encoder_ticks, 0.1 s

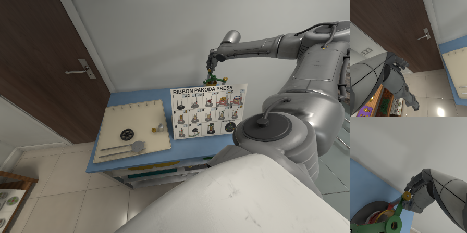R joints 55 98 -73 94 71 -41 50, 603 -687 220, -1 -1 -100, 90 -43 -1, 26, tips 15 29 134, 25 72 135, 6 72 135, -11 43 71. L joints 62 69 -19 124 75 -106 57, 582 313 465, 0 0 -100, -100 0 0, 104, tips 9 10 133, 25 -112 135, 7 -113 135, -11 -113 131. Torso joints 746. Base. Head -35 50. Camera 117 -45 640, 52 -36 -77, -57 -82 0
2668,3162,1215,3114,2857,1578,2619,26,15,29,134,25,72,135,6,72,135,-11,43,71,2755,2838,1832,3459,2906,839,2695,104,9,10,133,25,-112,135,7,-113,135,-11,-113,131,746,0,0,2048,1650,2621

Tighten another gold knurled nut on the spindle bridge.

2671,3160,1242,3044,3130,1637,2180,20,16,32,134,25,67,135,6,68,135,-11,43,70,2755,2838,1832,3459,2905,839,2695,104,9,10,133,25,-112,135,7,-113,135,-11,-113,131,746,0,0,2048,1651,2621
